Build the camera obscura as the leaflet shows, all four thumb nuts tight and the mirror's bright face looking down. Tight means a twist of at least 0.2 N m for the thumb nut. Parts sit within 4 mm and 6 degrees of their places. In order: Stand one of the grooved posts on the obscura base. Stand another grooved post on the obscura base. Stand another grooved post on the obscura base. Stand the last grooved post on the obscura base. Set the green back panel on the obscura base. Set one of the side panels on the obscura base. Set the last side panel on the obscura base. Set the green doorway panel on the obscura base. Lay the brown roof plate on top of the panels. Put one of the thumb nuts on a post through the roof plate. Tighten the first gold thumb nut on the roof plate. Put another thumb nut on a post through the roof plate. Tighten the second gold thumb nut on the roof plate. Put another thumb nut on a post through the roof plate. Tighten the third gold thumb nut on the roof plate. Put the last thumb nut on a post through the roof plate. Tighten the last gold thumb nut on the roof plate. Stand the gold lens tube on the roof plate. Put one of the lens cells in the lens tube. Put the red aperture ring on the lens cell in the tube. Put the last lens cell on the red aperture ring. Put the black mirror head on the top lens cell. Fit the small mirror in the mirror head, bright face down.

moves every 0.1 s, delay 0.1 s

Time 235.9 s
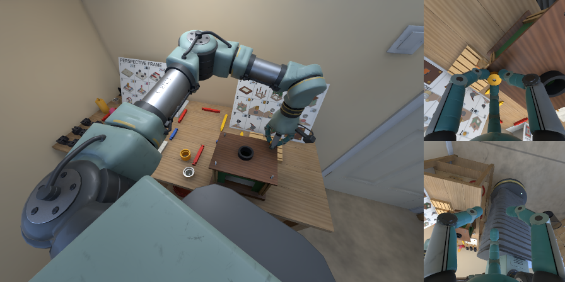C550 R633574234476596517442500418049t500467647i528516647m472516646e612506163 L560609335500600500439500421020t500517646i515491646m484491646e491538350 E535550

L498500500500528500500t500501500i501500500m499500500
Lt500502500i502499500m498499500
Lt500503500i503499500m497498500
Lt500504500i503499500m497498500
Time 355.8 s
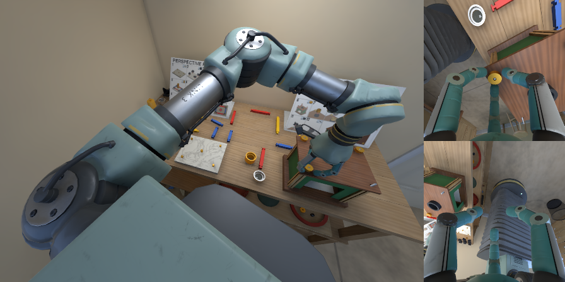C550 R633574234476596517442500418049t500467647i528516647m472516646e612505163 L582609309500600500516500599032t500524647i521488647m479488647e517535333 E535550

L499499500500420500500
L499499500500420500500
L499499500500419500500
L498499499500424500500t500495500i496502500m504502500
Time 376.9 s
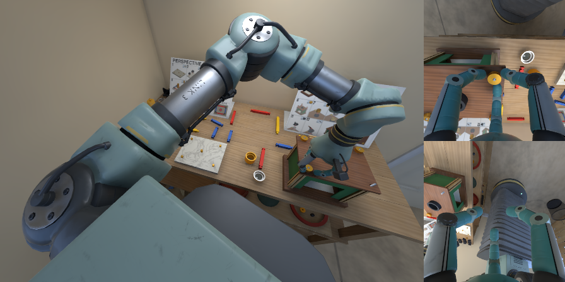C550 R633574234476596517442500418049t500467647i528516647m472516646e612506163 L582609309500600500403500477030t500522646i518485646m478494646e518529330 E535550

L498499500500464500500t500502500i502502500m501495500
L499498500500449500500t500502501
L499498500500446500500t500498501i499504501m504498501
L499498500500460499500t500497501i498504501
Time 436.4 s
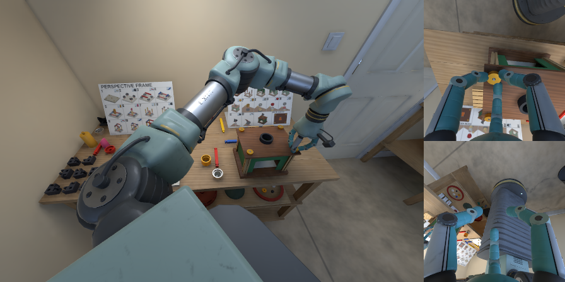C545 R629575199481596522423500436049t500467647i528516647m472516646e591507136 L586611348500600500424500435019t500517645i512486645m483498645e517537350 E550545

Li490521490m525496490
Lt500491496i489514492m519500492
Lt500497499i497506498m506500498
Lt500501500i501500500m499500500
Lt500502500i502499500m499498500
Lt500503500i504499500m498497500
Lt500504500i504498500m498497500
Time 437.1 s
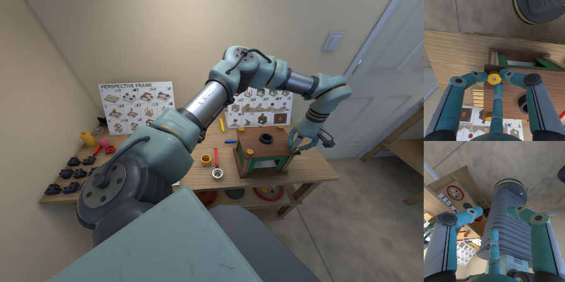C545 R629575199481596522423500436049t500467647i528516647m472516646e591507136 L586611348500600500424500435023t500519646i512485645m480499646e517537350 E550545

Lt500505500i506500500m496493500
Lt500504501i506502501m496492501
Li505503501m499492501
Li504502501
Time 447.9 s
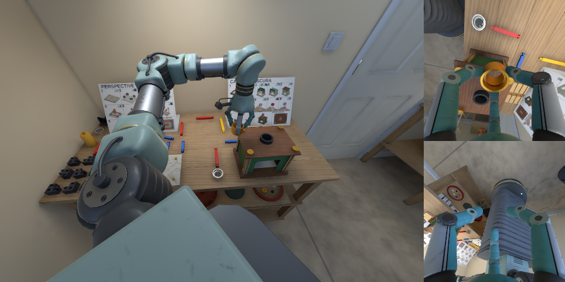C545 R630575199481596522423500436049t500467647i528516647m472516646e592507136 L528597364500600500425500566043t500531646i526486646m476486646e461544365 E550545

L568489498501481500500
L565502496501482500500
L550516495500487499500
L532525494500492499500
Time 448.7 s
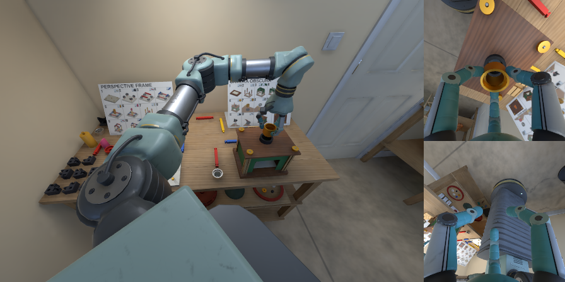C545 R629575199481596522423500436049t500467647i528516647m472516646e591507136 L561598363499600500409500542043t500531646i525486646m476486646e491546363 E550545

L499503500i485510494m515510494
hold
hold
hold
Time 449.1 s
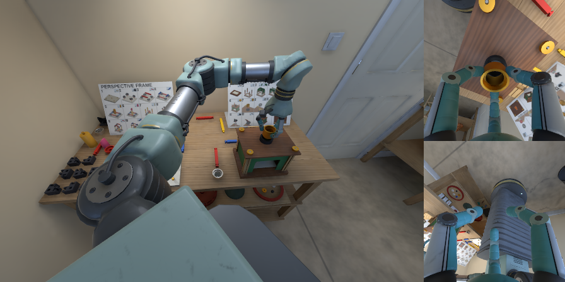C545 R629575199481596522423500436049t500467647i528516647m472516646e591507136 L561600363500600500409500542043t500531646i526486646m476486646e491547363 E550545

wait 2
L498498500
hold
L497498500
hold
L498499500
hold
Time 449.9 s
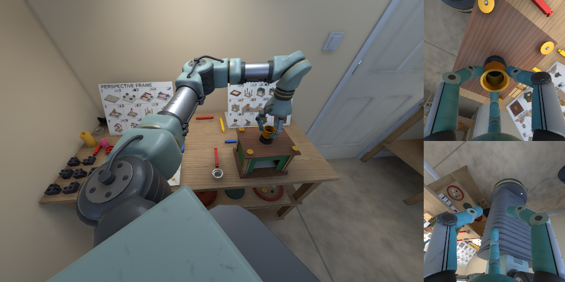C545 R629575199481596522423500436049t500467647i528516647m472516646e591507136 L561600363500600500409500542043t500531646i526486646m476486646e490547363 E550545

hold
L499500501
L499502501
L499504501
L499505501
L498506501
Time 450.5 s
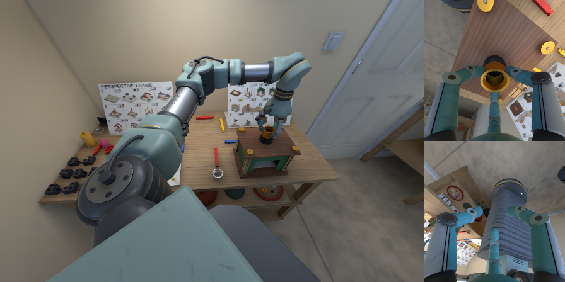C545 R629575199481596522423500436049t500467647i528516647m472516646e591507136 L561601363500600500409500542043t500531646i526486646m476486646e490548363 E550545

L498507500
hold
Lt500487496m514510494
L498500500i485509494
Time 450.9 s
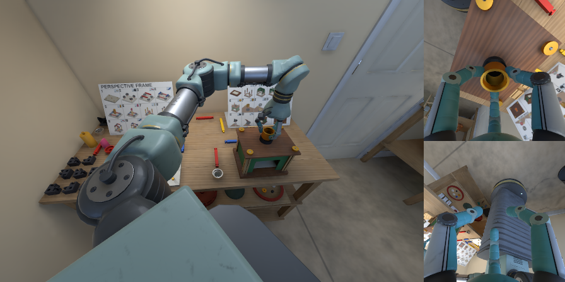C545 R629575199481596522423500436049t500467647i528516647m472516646e591507136 L561604363500600500409500542041t500530646i525487646m476487646e490549363 E550545

Lm515510493
Lt500486495
hold
L498500500
L498502500
L498503500t500493498i492505497m509505497
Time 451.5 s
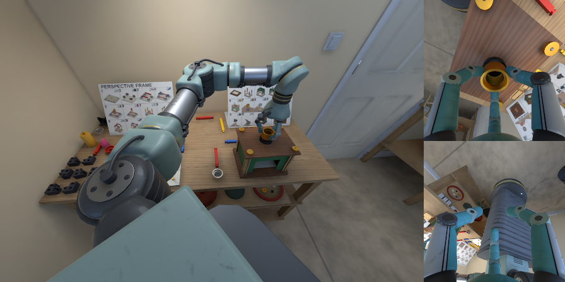C545 R629575199481596522423500436049t500467647i528516647m472516646e591507136 L561604363500600500409500542043t500530646i525486646m475486647e490549363 E550545

Lt500501500i500501500m501500500
Lt500502500i501499500m499499500
L498499500501500500500t500503500i502499500m498499500
Lt500504500i503499500m497499500
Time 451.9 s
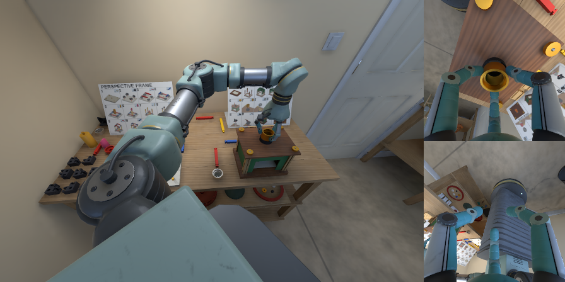C545 R629575199481596522423500436049t500467647i528516647m472516646e591507136 L561605363500600500409500542046t500532647i527485647m474485647e490550364 E550545

Lt500507500i507497500m492496500
L499499500t500505500i506497500
Lm495497500
hold
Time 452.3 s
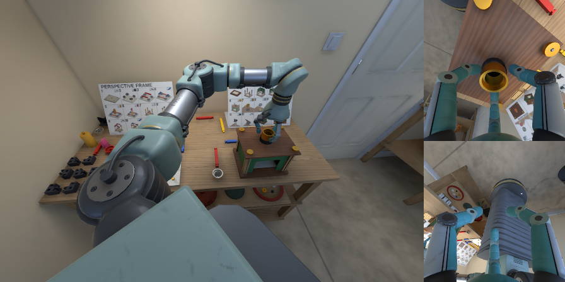C545 R629575199481596522423500436049t500467647i528516647m472516646e591507136 L561605363500600501409499542059t500538647i532482647m468482647e490550363 E550545

hold
L499495500
L499488500
L500478500
L500468500
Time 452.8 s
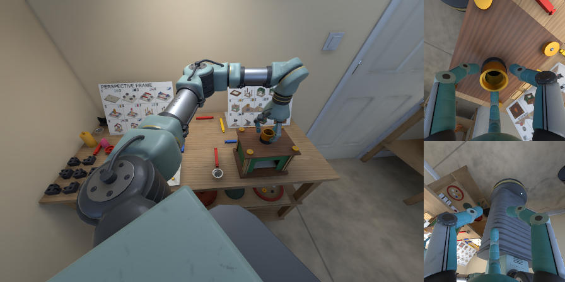C545 R629575199481596522423500436049t500467647i528516647m472516646e591507136 L561604363500600500409499542062t500539647i534481647m466481647e490549363 E550545

L489466496t500501500i501499500m499499500
L470470490500500499500
L450481485
L436491482
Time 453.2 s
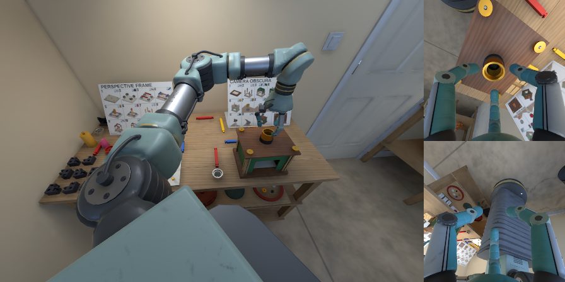C545 R629575199481596522423500436049t500467647i528516647m472516646e591507136 L560595363500600501409499542063t500539647i534481647m466480647e488544363 E550545

L430503482
L429512483500500500500
L432522483
L435531484
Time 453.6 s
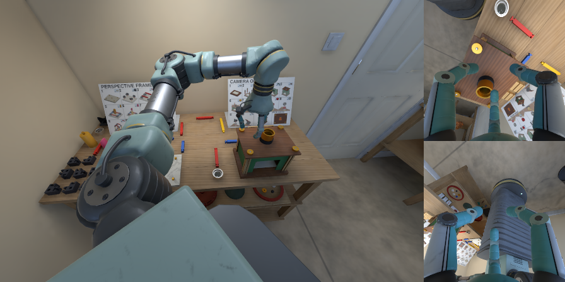C545 R629575199481596522423500436049t500467647i528516647m472516646e591507136 L541593358501600501409501542064t500540647i535480647m465480647e468545366 E550545

L441541485
L447548487e449522491
L455554487499500501500
L463560486
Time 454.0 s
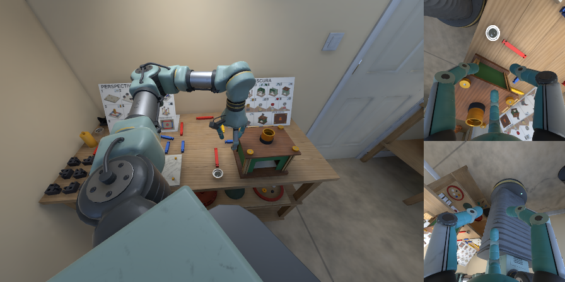C545 R630575199481596522423500436049t500467647i528516647m472516646e592507136 L518606352501600501409500542064t500540647i535480647m465480647e449553364 E550545

L472563483
L480566480
L489559479499500500500
L495548481
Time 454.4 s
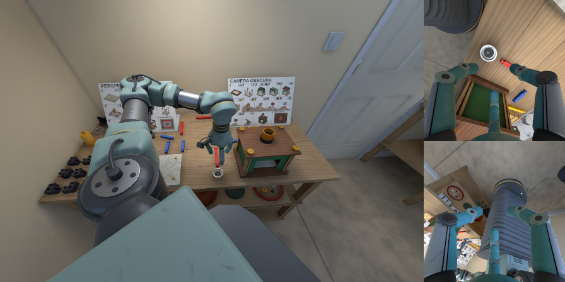C545 R630574199481596522423500436049t500467647i528516647m472516646e592507136 L508625347500600501409500542064t500540647i535480647m465480647e440560361 E550545

L499532485
L500518491500500500500
L501508495
hold
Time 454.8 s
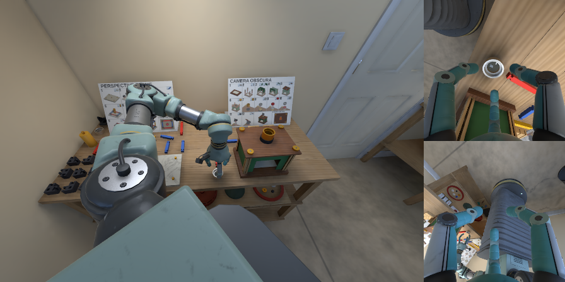C545 R630574199481596522423500436049t500467647i528516647m472516646e591507136 L507639342500600500409500542064t500540647i535480647m465480647e441565362 E550545

hold
hold
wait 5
L500506500
L500514501
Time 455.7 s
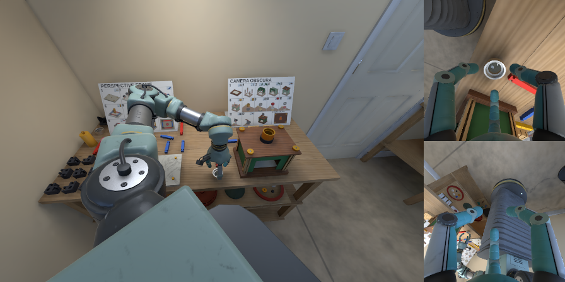C545 R630574199481596522423500436049t500467647i528516647m472516646e591507136 L508639342500600500409500542064t500540647i535480647m465480647e442566362 E550545

L500521501
L500522501
L499519500
L499514500
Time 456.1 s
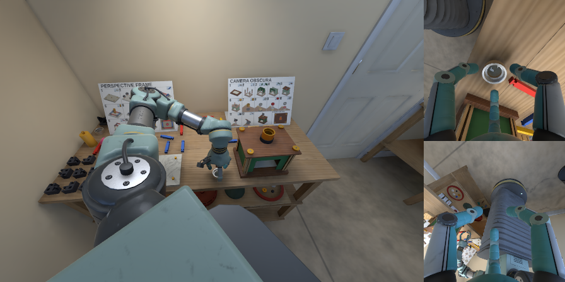C545 R630574199481596522423500436049t500467647i528516647m472516646e591507136 L508645342500600500409500542064t500540647i535480647m465480647e443568362 E550545

L498509499
hold
L499502499
hold
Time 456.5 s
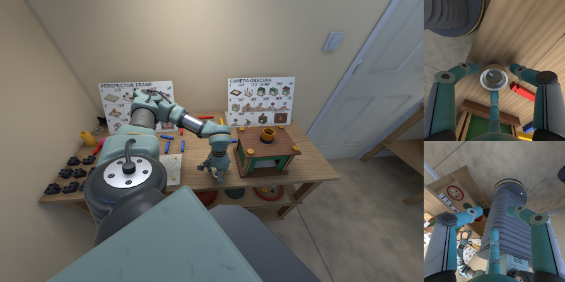C545 R630574199481596522423500436049t500467647i528516647m472516646e591507136 L508649342500600500409500542064t500540647i535480647m465480647e443570362 E550545

hold
Lt500496500i496502500m504502500
Lt500495500i495502500m505503500
Lt500495500i495503500m505503500
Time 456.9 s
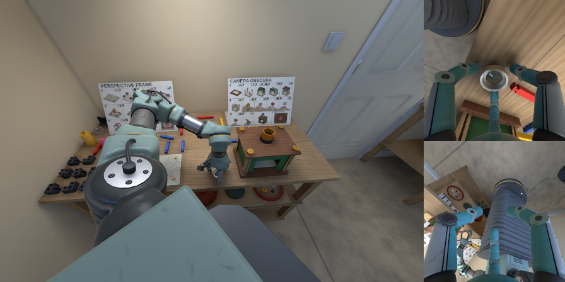C545 R630574199481596522423500436049t500467647i528516647m472516646e591507136 L508649342500600500409500542063t500539647i534480647m466480647e443570362 E550545

Lt500495500i495503500m505503500
Lt500495500i495503500m505503500
Lt500495500i495503500m505503500
Lt500495500i495503500m505503500
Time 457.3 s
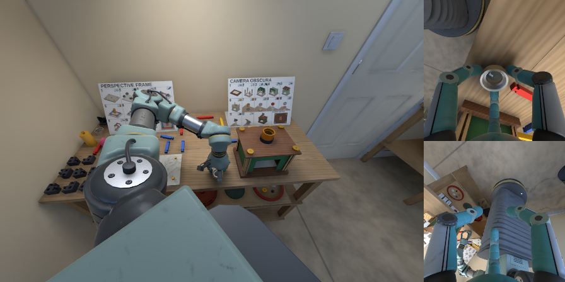C545 R630574199481596522423500436049t500467647i528516647m472516646e591507136 L508649342500600500409500542049t500532647i528484647m472484647e443570362 E550545

Lt500498500i497502499m504502499
Lt500493498i491505497m510506496
Lt500488495i485509493m516509492
L499498500t500486495i483510493m518510492
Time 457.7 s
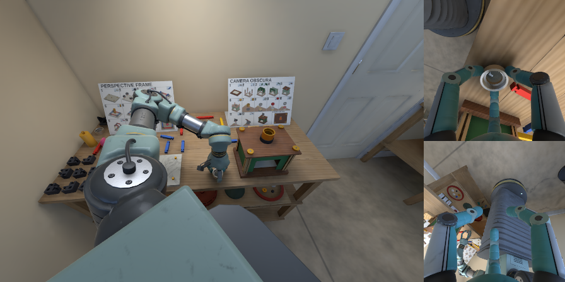C545 R630574199481596522423500436049t500467647i528516647m472516646e591507136 L508649342500600500409500542044t500530647i526485647m474485647e443570362 E550545

L499495500t500487495i483509493m517510493
L499491500m516510493e501492501
L499485500e500489501
L499479500e499490500
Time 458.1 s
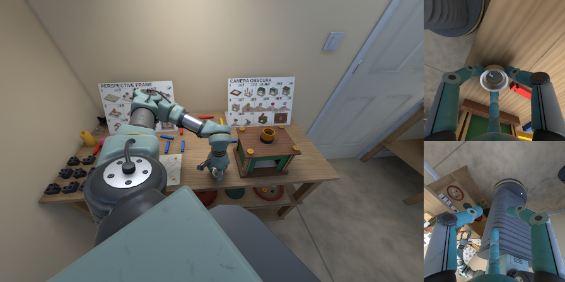C545 R630574199481596522423500436049t500467647i528516647m472516646e591507136 L508649342500600500409500542043t500529646i526485646m475485646e443570362 E550545

L500475500e499491500
L500475499e498493500
L500482499e500493501
hold
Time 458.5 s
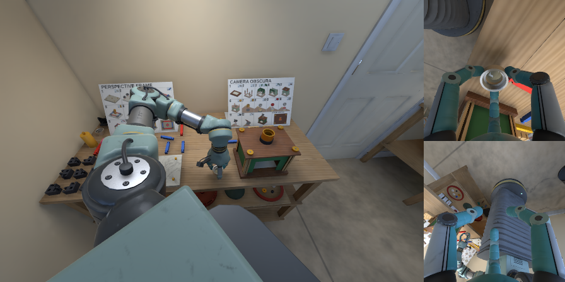C545 R630576199481596522423500436049t500467647i528516647m472516646e592508136 L508642342500600500409500542043t500529646i526485646m475485646e442567362 E550545

L499496499
hold
hold
hold
L497490505
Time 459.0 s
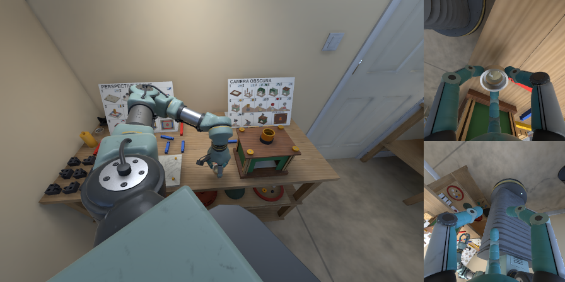C545 R630575199481596522423500436049t500467647i528516647m472516646e592507136 L508640342500600500409500542043t500529646i526485646m475485646e442566362 E550545

L495480510
L495462518501498499500
L498449522503497499500
L506439524504495499500
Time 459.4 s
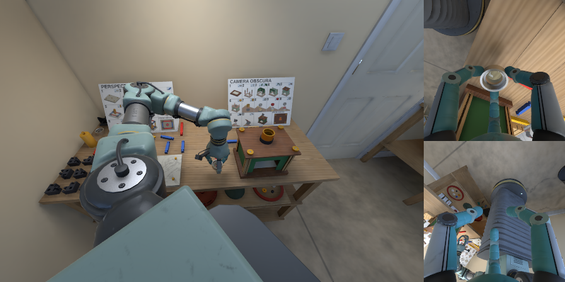C545 R630575199481596522423500436049t500467647i528516647m472516646e592507136 L507633346500600500409500541043t500529646i526485646m475485646e440564361 E550545

L516436522505494499500
L528438519506492498500
L538442516507491498500
L546446513507490497500e547474511
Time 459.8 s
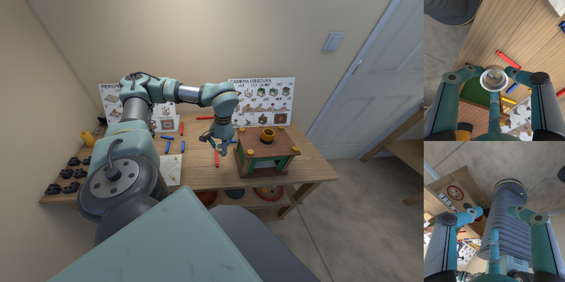C545 R630575199481596522423500436049t500467647i528516647m472516646e592507136 L513614353502600506406500534043t500529646i526485646m475485646e441557362 E550545

L550449511506489497500
L553452510505488497500
L556457510503487498500
L560463509500485498500
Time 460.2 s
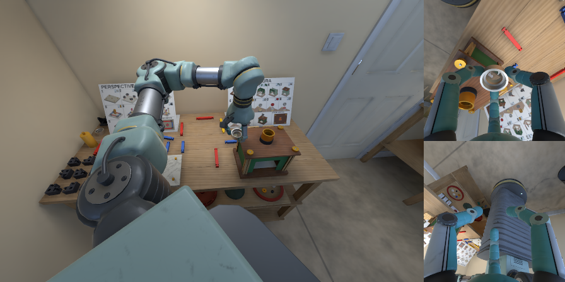C545 R630576199481596522423500436049t500467647i528516647m472516646e592507136 L526600357503599512403500524043t500529646i526485646m475485646e456549365 E550545

L563470508497484499500
L566479508492481500500
L565488509489481501500
L551504509490484501500
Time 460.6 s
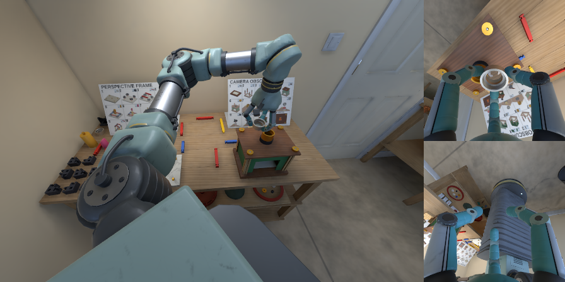C545 R629576199481596522423500436049t500467647i528516647m472516646e591507136 L549589361502600509400501504043t500529646i526485646m475485646e477543365 E550545

L533516509492489501500
L514520507
L503517504
L499511502
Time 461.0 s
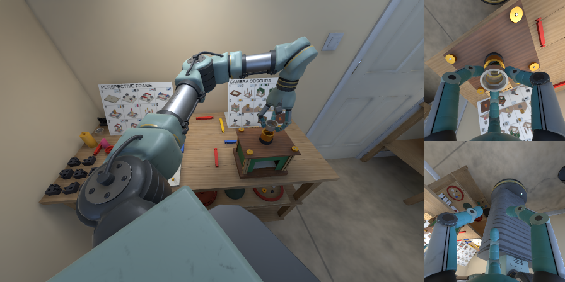C545 R629576199481596522423500436049t500467647i528516647m472516646e591507136 L560593363499600500400499491043t500529646i526485646m475485646e491545363 E550545

L498507500m515510493
L499503500
hold
hold
